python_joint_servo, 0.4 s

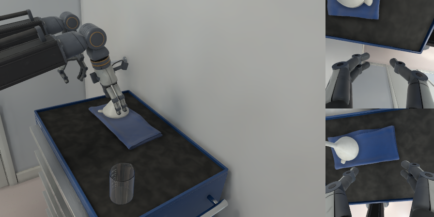R joints 1 106 177 0 -89 92, 697 -181 162, 29 0 -96, -5 -100 -2, 98, tips 0 -58 146, 12 56 147, -12 57 146. L joints -2 102 216 0 -103 9, 670 148 120, -1 -1 -100, -99 -12 1, 45, tips 0 31 146, 12 -30 147, -12 -30 146. Torso joints 682. Camera 325 -891 603, 56 66 -50, 80 -60 10
right.servo_j([0.021, 1.851, 0.177, 0.008, -1.555, 1.609])
right.gripper.move(0.098)
right.move_thumb(0.000, -0.058, 0.146)
right.move_index(0.012, 0.056, 0.147)
right.move_middle(-0.012, 0.057, 0.146)
left.servo_j([-0.034, 1.784, 0.216, 0.006, -1.793, 0.160])
left.gripper.move(0.045)
left.move_thumb(0.000, 0.031, 0.146)
left.move_index(0.012, -0.030, 0.147)
left.move_middle(-0.012, -0.030, 0.146)
torso.move(0.682)

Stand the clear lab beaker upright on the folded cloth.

right.servo_j([0.173, 1.858, 0.150, 0.004, -1.593, 1.607])
right.move_thumb(0.000, -0.059, 0.146)
left.move_thumb(0.000, 0.031, 0.145)
left.move_middle(-0.012, -0.031, 0.147)
